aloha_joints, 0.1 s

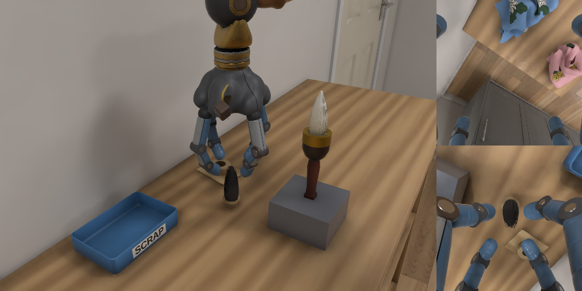R joints 34 86 -106 94 85 -74 72, 708 -136 105, 0 0 -100, 98 -20 0, 59, tips 0 -39 179, 39 0 179, 0 39 179, -39 0 179. L joints 69 87 -82 93 -93 98 -66, 675 516 296, 0 0 -100, 0 -100 0, 195, tips 0 110 179, 110 0 179, 0 -110 179, -110 0 179. Torso joints 428. Camera 297 336 461, 61 -64 -46, -73 -68 -2
[1.204, 1.518, -1.434, 1.631, -1.618, 1.709, -1.151, 1.00, 0.000, 0.110, 0.179, 0.110, 0.000, 0.179, 0.000, -0.110, 0.179, -0.110, 0.000, 0.179, 0.602, 1.507, -1.848, 1.633, 1.482, -1.299, 1.252, 0.30, 0.000, -0.039, 0.179, 0.039, 0.000, 0.179, 0.000, 0.039, 0.179, -0.039, 0.000, 0.179, 0.428]

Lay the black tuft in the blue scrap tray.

[1.204, 1.516, -1.435, 1.631, -1.620, 1.707, -1.151, 1.00, 0.000, 0.110, 0.179, 0.110, 0.000, 0.179, 0.000, -0.110, 0.179, -0.110, 0.000, 0.179, 0.587, 1.473, -1.884, 1.604, 1.451, -1.262, 1.251, 0.24, 0.000, -0.034, 0.179, 0.035, 0.000, 0.179, 0.000, 0.032, 0.179, -0.034, 0.000, 0.179, 0.429]
